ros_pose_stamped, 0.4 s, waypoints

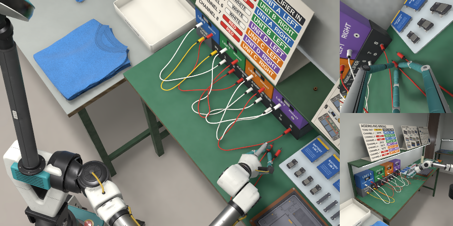R 448 -715 20, 73 -24 -65, -61 21 -76, 14, tips 0 -13 200, 12 7 199, -12 7 200. Base. Camera -341 -786 1829, 41 22 -89, 33 -94 -9
pose: {position: {x: 0.4479, y: -0.7146, z: 0.0198}, orientation: {x: -0.529, y: 0.736, z: -0.340, w: 0.248}}
gripper: {position: 0.0142}
thumb: {thumb_x: 0.0000, thumb_y: -0.0132, thumb_z: 0.1998}
index: {index_x: 0.0118, index_y: 0.0068, index_z: 0.1995}
middle: {middle_x: -0.0119, middle_y: 0.0066, middle_z: 0.1995}
base: {forward: 0.0000, left: 0.0000, turn_left: 0.000}

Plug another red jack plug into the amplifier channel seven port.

pose: {position: {x: 0.4521, y: -0.7160, z: 0.0105}, orientation: {x: -0.530, y: 0.735, z: -0.343, w: 0.246}}
gripper: {position: 0.0146}
thumb: {thumb_x: 0.0000, thumb_y: -0.0139, thumb_z: 0.1990}
index: {index_x: 0.0123, index_y: 0.0066, index_z: 0.1994}
middle: {middle_x: -0.0119, middle_y: 0.0065, middle_z: 0.1996}
base: {forward: 0.0001, left: 0.0000, turn_left: 0.000}
